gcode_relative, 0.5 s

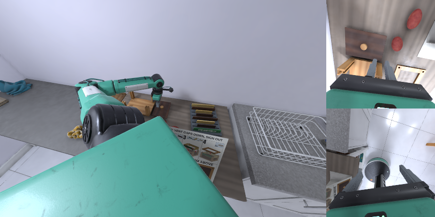R 430 -330 292, 0 0 -100, -34 -94 0, 110. L 371 580 151, 0 1 -100, -70 -72 0, 24. Base. Head 58 48. Camera 95 68 751, 35 57 -75, 85 -53 0

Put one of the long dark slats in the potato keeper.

T1 G91 G1 X-0.1 Y-0.4 Z-0.1
T2 G91 G1 X51.6 Y-45.0 Z-1.2 A0.3 B0.1 C1.0 S23.9
